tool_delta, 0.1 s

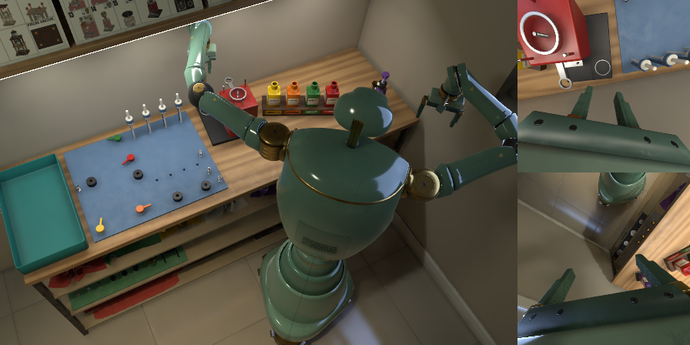R 683 1265 1086, 0 100 0, -94 0 33, 110. L -173 1373 1407, 0 100 0, -100 0 -4, 39. Base. Camera 2451, 3 83 55, 100 -4 0

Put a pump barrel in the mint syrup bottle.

R500500500 L527557502500501499498 B500500500
